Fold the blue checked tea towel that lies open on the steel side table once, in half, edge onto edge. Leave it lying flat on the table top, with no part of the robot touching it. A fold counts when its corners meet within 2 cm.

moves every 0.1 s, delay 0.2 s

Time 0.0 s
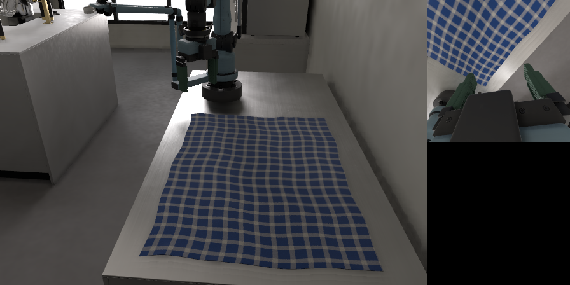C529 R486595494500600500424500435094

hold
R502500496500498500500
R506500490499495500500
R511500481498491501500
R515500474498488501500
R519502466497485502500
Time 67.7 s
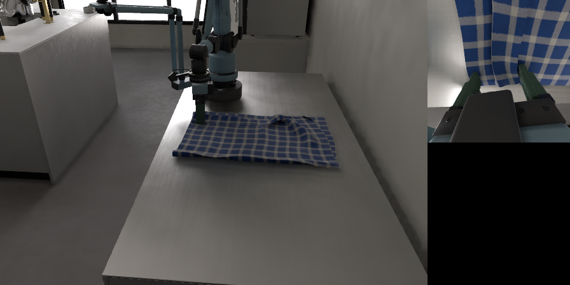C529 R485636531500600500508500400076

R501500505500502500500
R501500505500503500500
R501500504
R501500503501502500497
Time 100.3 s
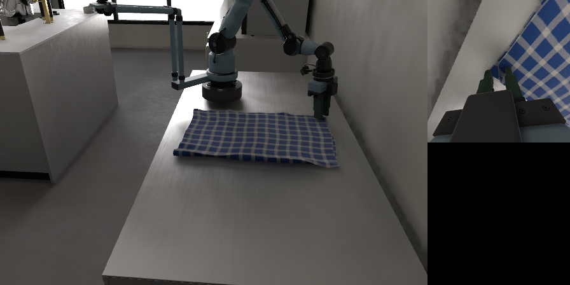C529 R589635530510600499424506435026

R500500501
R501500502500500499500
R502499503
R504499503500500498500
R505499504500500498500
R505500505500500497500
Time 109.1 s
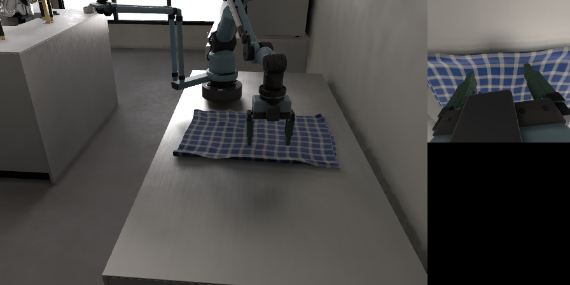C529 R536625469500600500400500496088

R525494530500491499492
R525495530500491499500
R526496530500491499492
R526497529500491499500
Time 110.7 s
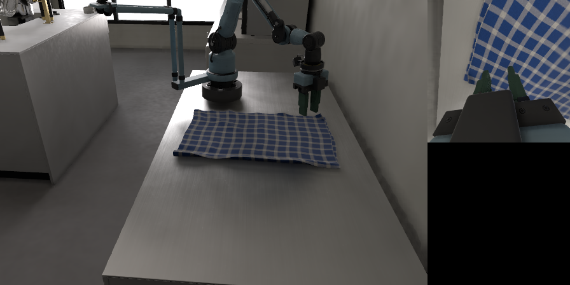C529 R573623513506600499413505450034

R519507524500492499500
R517507521500493498500
R515506518500494498500
R512504514500496499500
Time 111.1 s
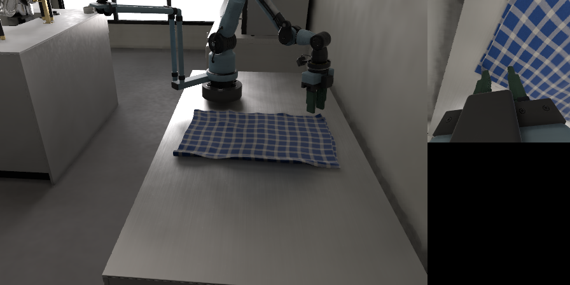C529 R581626523507600499420505440034

R508503510500497500500
R504502506
R501501502
hold
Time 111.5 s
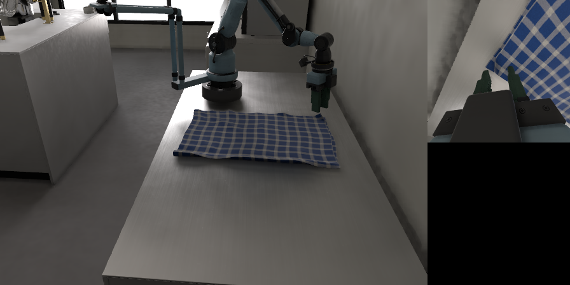C529 R586628529509600499424506435034

hold
R501501500499500500500
R501503500498501500500
R502505501497501501500
R502505501497502501500
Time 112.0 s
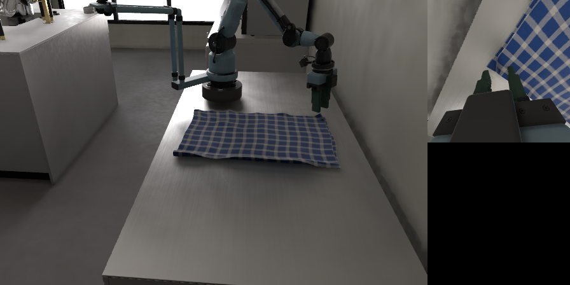C529 R586628529509600499425506435034

R502507501497502501500
R502508501497502501500
R502509501498501501500
R501509501
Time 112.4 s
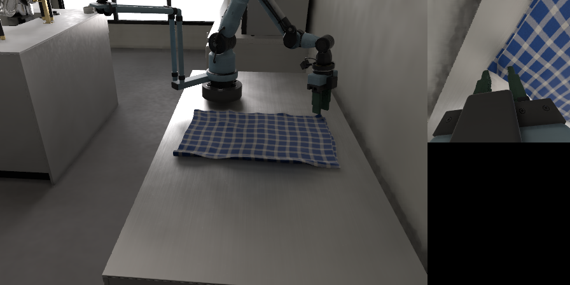C529 R587630530507600495423502436034

R500508500499501500500
R500507500
R500505500
R500503501
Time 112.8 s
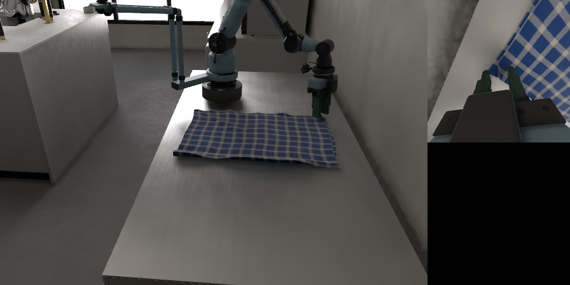C529 R588634530506599492422500437034

R500502501
hold
hold
R500500500501500500488
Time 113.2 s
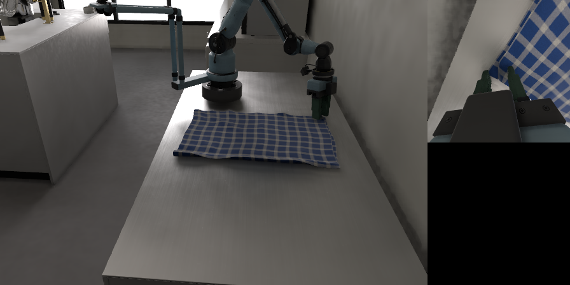C529 R588635530506599492422500438034

hold
hold
hold
hold
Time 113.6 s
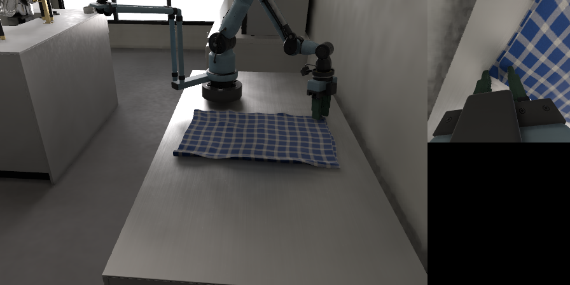C529 R588636530506600493422500438034

hold
R500500500499500500490
hold
hold
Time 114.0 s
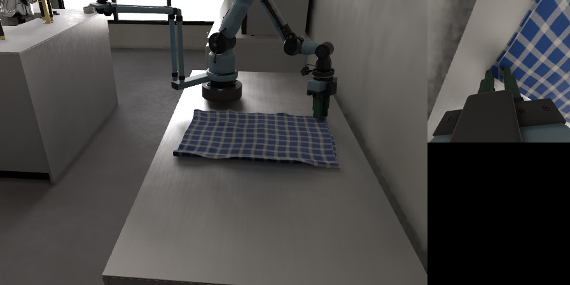C529 R588636530506600493422500438015

hold
R500500500501500500495
hold
hold
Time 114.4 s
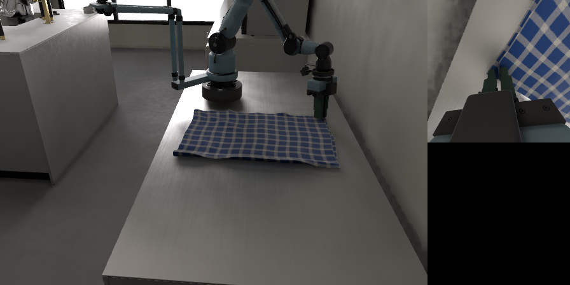C529 R588636530506599492422500438006

hold
R500500500499500500495
hold
hold
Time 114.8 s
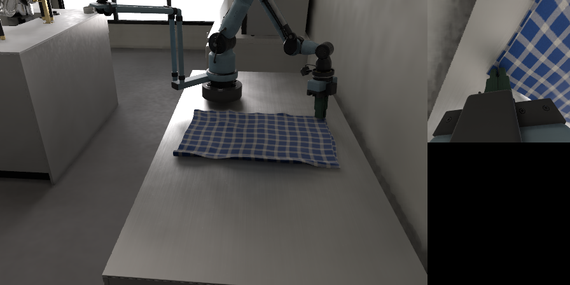C529 R588636530506600493422500438002

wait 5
R500498500
R500497500
R499495499500500501500
R498495499500500502500
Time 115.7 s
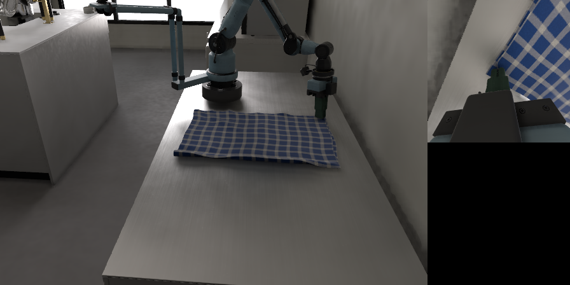C529 R588635530506599492422500438002

R498494498500501503500
R499494498499501503500
R498494497499500504500
R497495497499500504500
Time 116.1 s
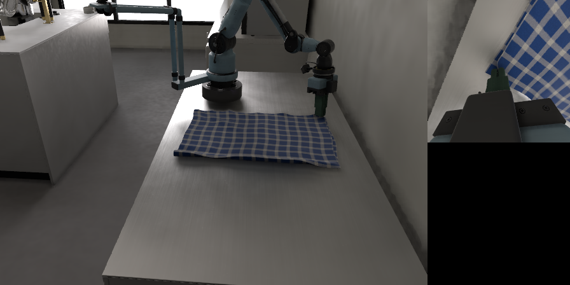C529 R587633530504600492422498438002

R496495496498500505500
R495496496497500506500
R494497495497500507500
R494498495497501507500
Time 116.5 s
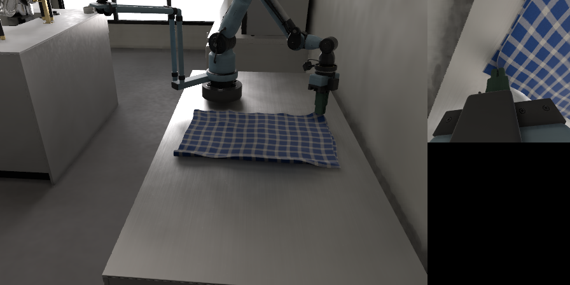C529 R586631528498599490422493438002

R494499495497501507500
R495500496497500506500
R495501496498500506500
R496501497498500505500
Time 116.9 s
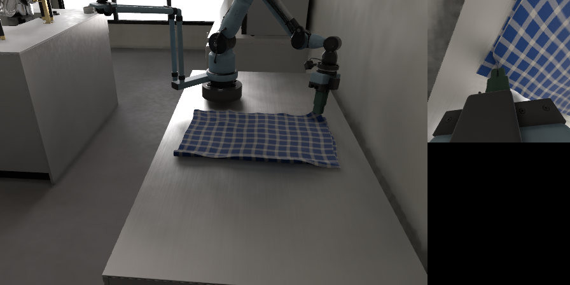C529 R584630527489598486422483439002

R497501497498500504500
R498501498
R499501499
hold
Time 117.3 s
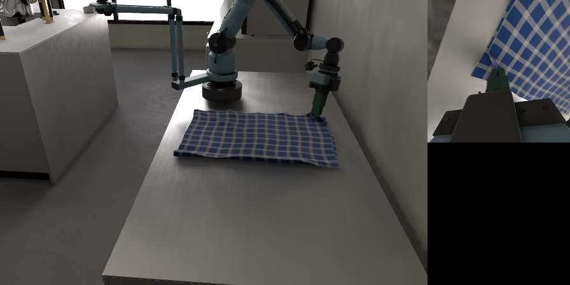C529 R582630525482597483424475440002

hold
R501500501
R501499502500500499500
R502499502500500498500
R504499503500500497500
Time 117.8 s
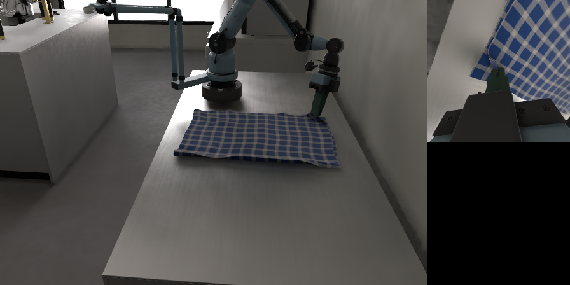C529 R582631525482597483424475440002

R505499504501500496500
R505499504501500496500
R505500504501500495500
R506502505501499495500
